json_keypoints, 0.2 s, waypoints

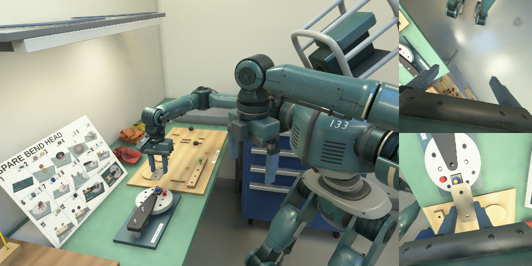R 468 -381 110, 0 0 -100, 69 -73 0, 37. L 414 47 327, 0 0 -100, 0 100 0, 110. Base. Camera 779 442 662, -46 -78 -43, -85 53 -4
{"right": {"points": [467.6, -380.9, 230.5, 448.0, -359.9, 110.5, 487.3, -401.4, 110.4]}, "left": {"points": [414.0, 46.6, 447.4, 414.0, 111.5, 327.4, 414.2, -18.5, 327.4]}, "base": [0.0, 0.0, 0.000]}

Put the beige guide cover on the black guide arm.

{"right": {"points": [505.8, -339.4, 233.5, 489.2, -322.3, 113.4, 522.2, -356.7, 113.5]}, "left": {"points": [414.1, 46.6, 447.5, 414.1, 111.5, 327.4, 414.2, -18.5, 327.6]}, "base": [-0.3, -0.3, 0.000]}
